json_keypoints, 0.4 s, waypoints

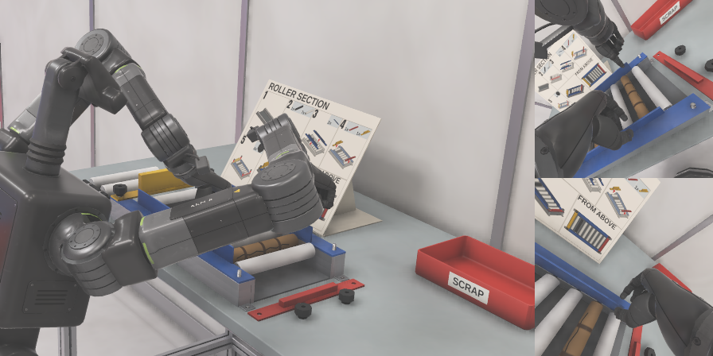R 605 -148 928, 0 0 -100, 100 0 0, 8, tips 15 30 125, 15 63 125, 6 44 75, -10 40 66, -21 39 60. L 404 -91 928, 0 1 -100, -100 1 0, 9, tips 15 -30 124, 15 -63 125, 6 -43 74, -10 -40 66, -21 -39 60. Base. Camera -509 -1389 1598, 59 73 -33, 79 -61 6
{"right": {"points": [605.4, -148.8, 1047.6, 591.1, -148.2, 927.6, 619.6, -148.3, 927.6], "thumb": [15.1, 30.0, 124.6], "index": [15.5, 63.0, 125.0], "middle": [5.8, 44.0, 74.7], "ring": [-9.7, 40.2, 65.9], "little": [-21.4, 39.2, 60.1]}, "left": {"points": [403.8, -91.9, 1048.0, 389.4, -90.6, 928.0, 417.9, -90.9, 928.0], "thumb": [15.0, -29.9, 124.5], "index": [15.3, -63.4, 125.4], "middle": [6.2, -43.5, 74.4], "ring": [-9.8, -39.9, 66.2], "little": [-21.3, -38.9, 59.6]}, "base": [0.0, 0.0, 0.000]}

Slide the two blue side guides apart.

{"right": {"points": [606.1, -148.2, 1020.4, 595.8, -148.3, 900.4, 615.8, -148.3, 900.4], "thumb": [15.2, 34.0, 123.5], "index": [15.5, 59.7, 124.7], "middle": [5.8, 43.9, 73.6], "ring": [-10.7, 40.2, 65.9], "little": [-21.4, 39.2, 58.1]}, "left": {"points": [404.3, -92.1, 1020.4, 393.8, -91.7, 900.4, 413.8, -91.9, 900.4], "thumb": [15.1, -32.9, 124.3], "index": [15.4, -61.0, 125.2], "middle": [6.2, -43.5, 73.3], "ring": [-9.8, -40.9, 66.2], "little": [-20.3, -38.9, 59.6]}, "base": [-0.1, 0.0, 0.000]}
